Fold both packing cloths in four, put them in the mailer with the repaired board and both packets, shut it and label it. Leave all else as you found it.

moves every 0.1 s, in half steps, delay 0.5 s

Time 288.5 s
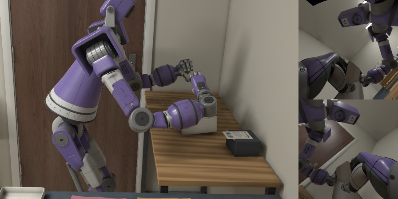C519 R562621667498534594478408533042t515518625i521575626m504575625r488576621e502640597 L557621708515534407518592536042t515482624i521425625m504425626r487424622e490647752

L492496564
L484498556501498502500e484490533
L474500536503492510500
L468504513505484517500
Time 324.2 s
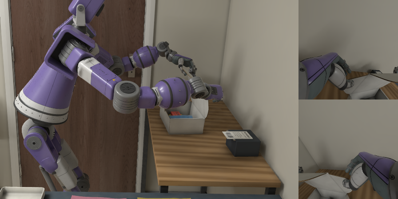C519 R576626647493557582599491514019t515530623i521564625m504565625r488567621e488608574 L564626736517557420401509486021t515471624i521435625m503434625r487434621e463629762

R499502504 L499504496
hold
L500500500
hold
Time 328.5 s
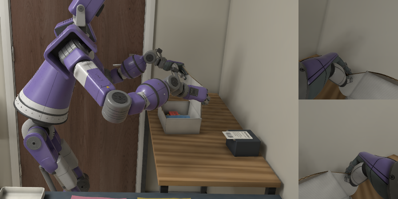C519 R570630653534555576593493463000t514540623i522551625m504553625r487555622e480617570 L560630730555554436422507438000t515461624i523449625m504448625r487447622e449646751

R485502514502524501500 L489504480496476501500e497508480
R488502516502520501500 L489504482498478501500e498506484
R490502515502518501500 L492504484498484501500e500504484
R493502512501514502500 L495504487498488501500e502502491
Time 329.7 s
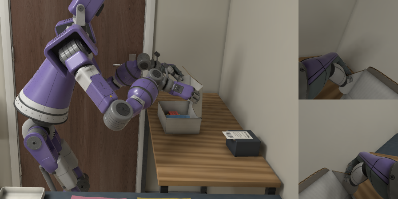C519 R564630657563552558570495428000t515540624i522552625m504552625r487552621e481630584 L554630725577552463454505411000t515461624i520448625m505449624r487450621e446653735

R497502505t503523490i498486494m501493496 L499504498t503475489i500512495m500507497e500498508
R494502508501502502500t503521491i498488494r501496498 L497504497t502478491i500511496m500506497e497498513
R488504509500504500500t503519492i499488495m500494497 L495504495500496500500t502480491i500510496r502505498e497498511
R484504510502506499500t503518493i500489495 L492502492499494498500t501481492i499510496m500505497e495500505
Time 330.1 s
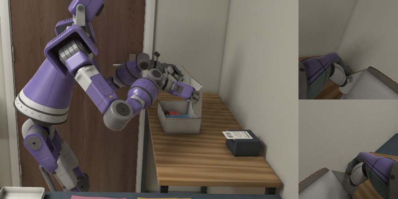C519 R563630657563552558569496428000t515540624i522552625m504552625r487552621e481630584 L554630725577552463454505411000t515461624i520448625m505449624r487450621e446653735

R482504511502506499500t502517494i499489496r500497499 L491500490498496499500t501482493i499509496r501504498
R483504513500506500500t502516494r500498499 L491500490498496499500t501483493
R483502515500506500500m501495498 L491500488499496498500m500505498
R484502517502504499500i500489495 L490500484499496498500t501483494i499509497
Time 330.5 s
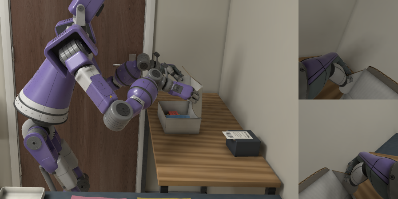C519 R563630657563552557569496428000t515540624i520552625m504552625r488552621e481631585 L554631724577552463454505411000t516461624i521448625m505448625r487450621e446653736

R486504516500504500500 L489500482499496498500e496504493
R488506516500504500500t502515494r500500501 L491502482499496498500t500484494i499510496r500501499e498500501
R488506518t501515494 L491504482e497500505
R488508518501502498500i499489496m500496498 L491506480499498498500i500510496m500504498r500498501e497500503
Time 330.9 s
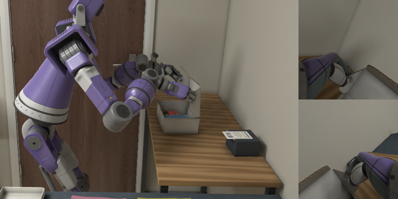C519 R560631658567551555565495424000t515540624i520553625m503552625r488551621e480633587 L552631723579551466458505409000t516461624i521447625m504449624r488451621e445653736

R486508518m500497498r500499499 L491506480
R488510518 L492506479499502498500
R490510515499498498500t500514495 L495506481501504498500
R490510515 L497506480501504498500t497485494
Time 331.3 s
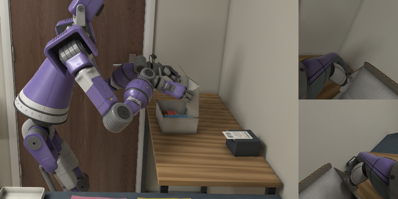C519 R557631661570549552562495422000t516540624i521554625m504552625r488550620e480635591 L550631720581549469462505408000t516461624i521446626m504449625r488453620e444654734

R490510517 L497506482499504498500
Rt498514494 L500506484
R495508514
R497508511501494502500 L503504487
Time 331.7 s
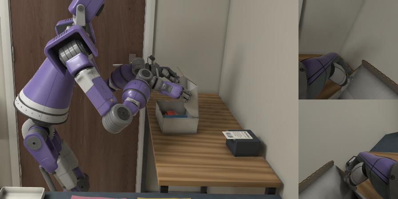C519 R554632663572548551560494420000t517540624i521556626m504552625r488550620e479637593 L548632718583548471464506407000t517461624i522444626m503448625r488451620e442655734

R499506511
Rt496515494i499485494 Lt496486494
hold
R497506513499496502500e505498503 L503504489
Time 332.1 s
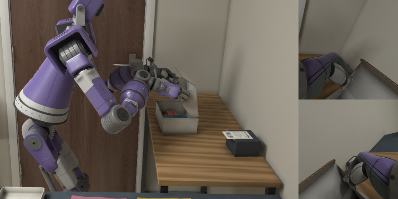C519 R553633664573546550559493420001t517539624i521557626m504553625r488550620e478639594 L547632717584547472465507407001t518460624i522442627m503447625r488451620e440655733

R493508514501498502500e504500507 L499506490498506501500
R490512515501502502500 L495508489498504499500t495486494m501506497
R485514514501504502500 L493510489
R485516512501502502500t496514495 L491512488499504498500
R485516512501500502500 L489512490
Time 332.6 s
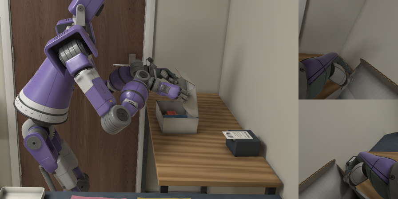C519 R553633664573546550559493420001t517539624i522557626m504553625r488550620e478639594 L546633717584547472465507407001t518461624i522442627m503447625r488451620e440655733

R484516510500498500500 L489512490499504498500
R484518510500498500500 L489512490499504498500
R486518510500496500500 L489514488499504498500
R486518510500496500500 L489514490499502498500
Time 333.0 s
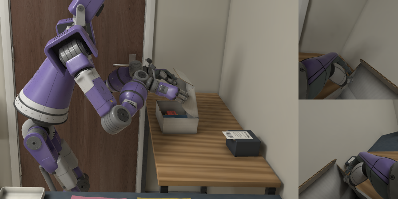C519 R551634664576545547555493417001t517539624i522557626m504553625r488550620e478640596 L545634717585545473466507406001t517461624i522443627m503447625r488451620e438656733

R486518510500496500500i498484494m501497499 L489514490499502498500e483502507
R486520510500496500500 L492516492499504498500
R486520510 L492516492
R486520508498494501500 L492516492499504498500
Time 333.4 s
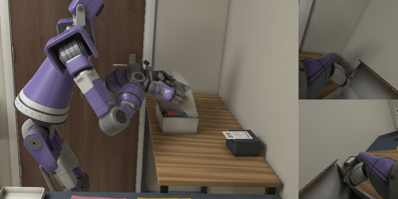C519 R548636664578543545552493415001t516539624i522557626m504553625r488550620e476642597 L542636716586544473467508406001t515461624i522443627m504447625r488451620e434657732

R487520507 L493516489
R489520507498496501500 L493516489500504500500
R492516508e498498494 L496514491
R494512508e501498496 L498510492500504500500
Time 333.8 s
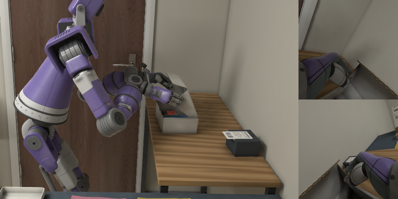C519 R545638664580541544551492415002t515538624i522557626m504553625r488550620e473644596 L540638716587541474468509406001t515461624i522443627m504448625r488451620e430658733

hold
Lt499485495i498514495
hold
hold
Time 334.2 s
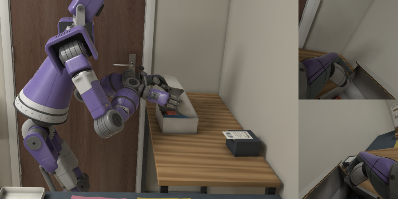C519 R543641664581539544551491415002t514538624i522558627m505553625r488550620e471645595 L537641716588540474468509406001t514462624i522442627m504448625r488451620e426659733

R498510509501496502500t500513495m500498499 L500506494t499486495m501505498
R496512507r500501501 L499510496502504499500i498513495
R494516508500496500500t499512496i498484494 L497514495t500487496i498513496m501504498
R492520508i498485494 L497516495501504498500
R491522506500496500500t500511496r500499500 L497516495t500488496i499512496
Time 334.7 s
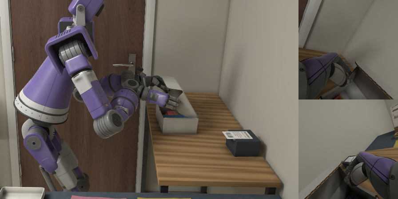C519 R542641664581539544551491415002t514538624i522558627m505553625r488550620e471644595 L537641715588539474468510406002t514462624i522443627m504448625r488451620e424659733

R491522504499496498500 L495516497501504498500
R490522503i500486495 L495516497501502496500
R491522504499498498500 L495516497501502496500
R493522504499498498500 L496518499501504496500
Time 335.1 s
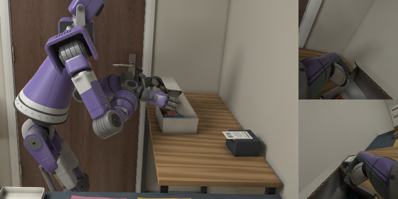C519 R542642664581538545551491415002t514538624i521558627m504553625r488551621e470645595 L536643715589538474468511406002t514462624i521443627m504448625r488451620e423659733

R493522506499496498500 L496518499501504496500
R495522503499496496500 L496518499501502496500
R495522503m500499500 L495518497501502496500
R495522503499498498500e497500497 L495516497501502496500
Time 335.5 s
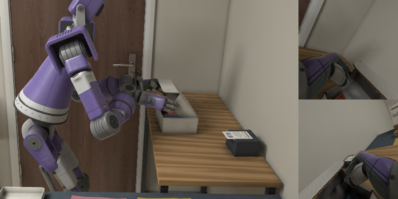C519 R540645664582535545551490415002t514538624i520557626m504553625r488550621e467646594 L535645716590536474468512406002t514462625i522443627m505448625r488451620e419659733

R497518503499498498500 L497514497
R499514502 L499510496499502498500t502488496m500503498
R499512502498498501500 L499508496e498498507
hold
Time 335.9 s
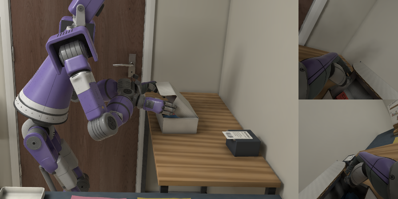C519 R539648664583531546551488415002t514538624i521557626m504553625r488550621e465647593 L533648716591532474468514406001t514462625i522443627m505448625r488451620e415659733

hold
hold
Rt500505499i500493498 L501502496500498500500t502488496
Rt500501500i500499500m500499500 L501500496500494500500m500502499
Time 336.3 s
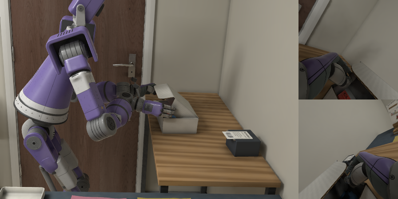C519 R538651663584529546551487415002t514538624i521557626m504553625r488550621e464647592 L532651716592530474469515406001t514462625i522444627m505448625r488451620e413659732

Rt500499500i500501500m500501500r500501500 L501500496500492500500t502489496e507504488
Rt500499500i500501500m500502500r500502500 L501500496501492502500e511502495
Rt499498500i500501500m500503500r500503500 L501502496501492502500e512500499
Rt500497499i500502499m500504500r500504500 L501500496500492500500e512500499
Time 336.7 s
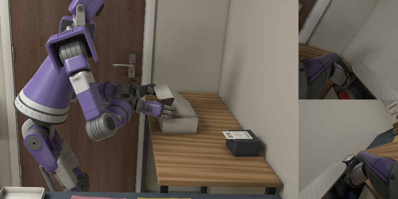C519 R538651663584528546550487415002t514538624i521557626m504553625r488550621e464647592 L532651716592530474469515406001t514462625i522443627m505448625r488451620e413659733

Rt500492500i499508499m500510500r500511500
Ri499508498m500510500r500509500
Rr500510501
Rm500503500 Lt502491497i499512496
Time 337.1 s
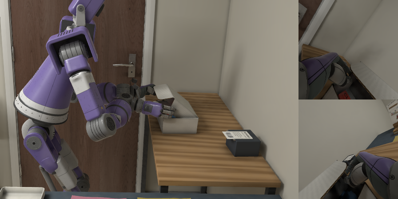C519 R537652664584529546551487415005t515536625i521560627m504554625r488551621e464647592 L532651716593529480475515404000t515461624i522444626m504448624r488451620e414659730

Rt501499500i501499499m500502500
hold
Ri501497500m499500500
Ri500496500
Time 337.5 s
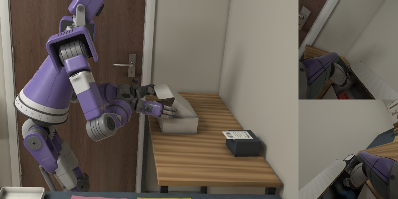C519 R538652664584529546551487415020t514530624i521567626m504563625r488560621e464647592 L532651716594529483478515403000t515461624i522444626m504448624r488451620e415659730

Rm500499500
R493498498i500495500
R483494492
R468492488i500495500
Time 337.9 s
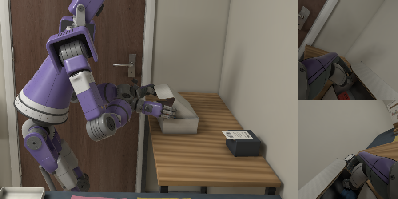C519 R538652664584530546551487415025t515528625i521570624m504567625r488566622e464647592 L532651716594529483478515404000t516461624i522444627m504448624r488451620e415659730

R455492487
R463494477 L502502499
R483492459499498502500e490478455
R498490447497496505500e499466440
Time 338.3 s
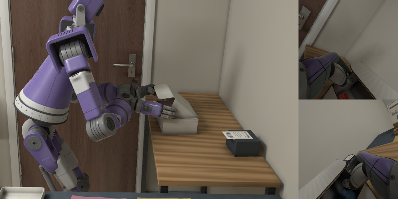C519 R537652663584530546551487415024t515528625i521568625m504566625r488566622e464647592 L532651716594529483478515404000t516461624i522445626m504449624r488451620e415659730

R502488446497494505500i500501500e496460437
R510482460494490508500i500502500e504458445
R521472476490484515500
R530464488488480518500
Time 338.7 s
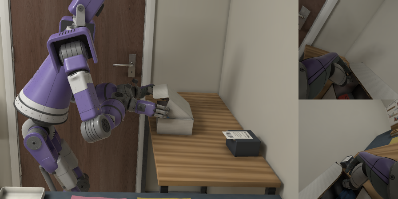C519 R529650659583530546552487415022t515528625i521564625m504566625r488566622e459647588 L532651716594529483478515404000t516461624i522446626m504448624r488451620e415659730

R535458493488480518500
R538458496489480520500
R539462498489478520500
R536470503487478520500
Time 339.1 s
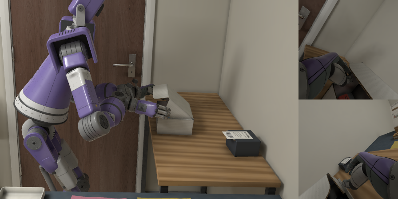C519 R530647650578536550558487419023t515528625i521565625m504566625r488566622e459639575 L532651715594529483478515404000t516461624i522446626m504448624r488451620e415659730

R532476510487478520500
R532480519489478520500e540462504
R531482525489478520500e544466511
R530484534487480520500e547474523
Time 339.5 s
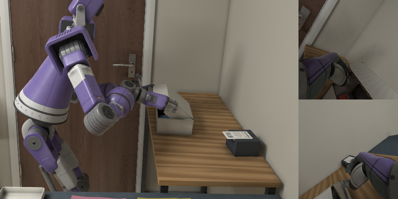C519 R537639649564551557571490430023t515528625i521565625m504566625r488566622e465628568 L532651716594529483478515404000t516461624i522446626m504448624r488451620e415659730

R527484540487478520500
R526488545487478520500
R526492545489478520500
R526496545488480518500
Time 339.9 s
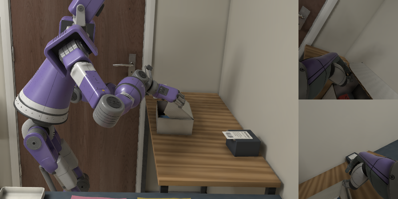C519 R544634651546564561582495443023t515528625i521565625m504566625r488566622e473619566 L532651716594529483478515404000t516461624i522446626m504448624r488451620e415659730

R525498549490482517500
R522504552490482515500
R516508552491484515500 Lt502490497i498510496m500501500
R516514552491486513500
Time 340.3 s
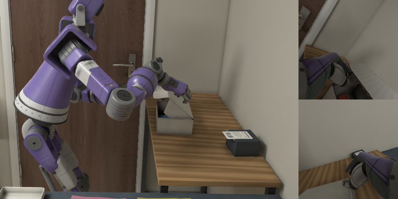C519 R549632660526575560590503457023t515528625i521565625m504566625r488566622e483614573 L532651716594529483478515404000t516461624i522446626m504448624r488451620e415659730

R516518552491486513500
R514526554491486513500e529492554
R514530552493486512500
R511532543494488510500
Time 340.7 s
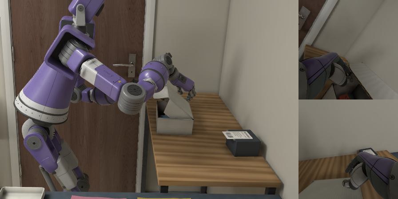C519 R553632670508582556595512470023t515528625i521565625m504566625r488566622e493612583 L532651716594529483478515404000t516461624i522446626m504448624r488451620e415659730

R509530533496492507500
R505526519
R504518514498498501500
R503510505
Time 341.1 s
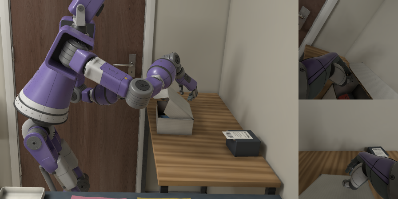C519 R555637681494586551596520479023t515528625i521565625m504566625r488566622e500611595 L532651716594529483478515404000t516461624i521446626m504448625r488451620e415659730

R502504501
hold
hold
hold
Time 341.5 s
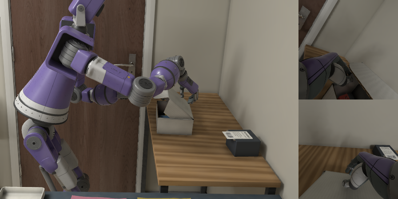C519 R557643687487587548596524483023t515528625i521565625m504566625r488566622e502611603 L532651716594529483478515404000t516461624i521446626m504448625r488451620e415659730

R500502500
R499506498
R499508498501500502500 Lt500490497i500509497
R500508500
R500506500
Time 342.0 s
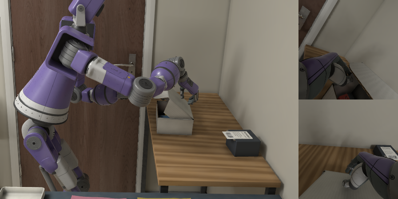C519 R557644688487587548596523483023t515528625i521565625m504566625r488566622e502612604 L532651716594529483478515404000t516461624i521446626m504448625r488451620e415659730

R500506500
R499506498
R499508498
R499510498
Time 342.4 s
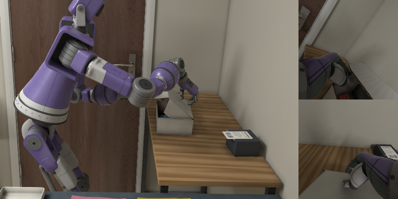C519 R557645688486587548596524483023t515528625i521565625m504566625r488566622e502612604 L532651716594529483478515404000t516461624i521446626m504448625r488451620e415659730

R500510500
R500508500
R500500500t499500500
hold
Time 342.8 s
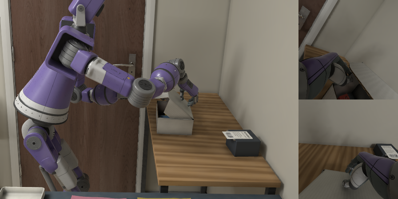C519 R557646688486587548596524484023t515528625i521565625m504566625r488566622e502613604 L532651716594529483478515404000t516461624i522446626m504448625r488451620e415659730

Rt498499500
L500500500
hold
Rt499499500
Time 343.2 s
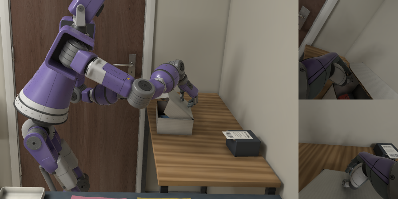C519 R557647687486587548596524484022t516529624i521565625m504566625r488566622e501614604 L532651716594529483478515404000t516461624i522446626m504448625r488451620e415659730

Lt500492497i499508497
Lt500496499i499503499m500501500
Rt499499500 Lt500501500i500499500m500499500
Lt500501500r500499500
Rt499498500 Lt500502500i500498500m500498500r500497500
Lt500502500i500498500m500497500r500497500
Lt500504500i500495500m500494500r500494500
Lt500509499i500490499m500489500r500488501
Lt500507500r500488501
Lt499504500i500495499r500491501
Li500499500
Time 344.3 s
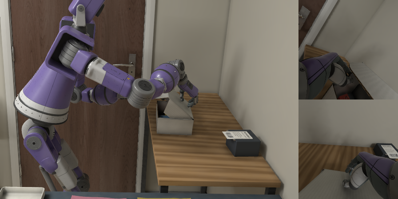C519 R557647687486587548596524483022t515528624i521565625m504566625r488566622e501613604 L532651716594529483478515404002t516463625i521444626m504447625r488450620e415659730

Rt499499501
hold
R498502501
hold
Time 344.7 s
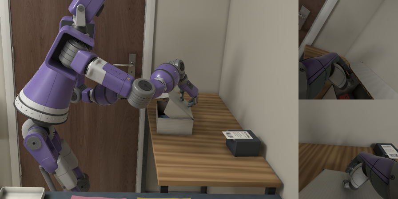C519 R557647687486587548596524483023t515528624i521565625m504566625r488566622e501613604 L532651716594529483478515404019t516471624i521436625m504437625r488438621e415659730

R496504501t499498500
hold
Rt499497500
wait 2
R498506501t499496501 L490496503
R498508501 L481494505
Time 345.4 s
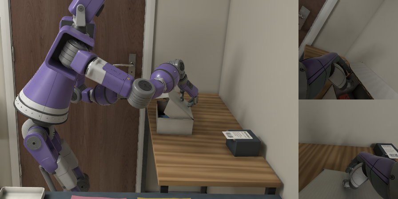C519 R557647687486587548596524483022t515529625i521565625m504566625r488566622e501613604 L532651715594529483478515404022t515472624i521435625m504435625r488434622e415659730

R496508501 L464494503
R498506501 L451496501
L446496498499500498500
R498504501t498497500 L445494494499500496500e449490511
L449490488500500494500
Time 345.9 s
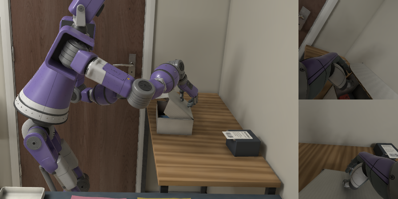C519 R557647687486587548596524484022t515528624i521565625m504566625r488566622e501614604 L531651716594529483478515404022t515472624i521435625m504435625r488434622e415659730

L454490481500500492500
R498504501 L458488474500502492500
R496506499 L463486468500502492500
L475478467499502490500e484496488
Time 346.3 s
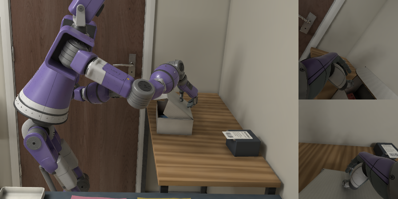C519 R557648687486586548596524484023t515528625i521565625m504566625r488566622e501614604 L521650716594529483478515404022t515472624i521435625m504435625r488434622e405658731

R496506501 L485472467499500490500e504502499
R496506501 L491464467499500490500e520506507
L493458467499502490500e529508509
L495458466501502489500e533508506
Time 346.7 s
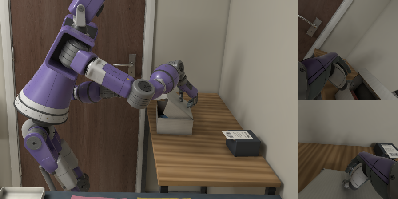C519 R556648687486586548596524484023t515528624i521565625m504566625r488566622e501614604 L511647711595524482478516404022t515472624i521435625m504435625r488434622e396656731

R498506501t498498501 L499462465502502491500e529508490
R498506499 L511466464500502492500e526510474
L521468463500502492500e533510467
L530478463500502492500e536510466
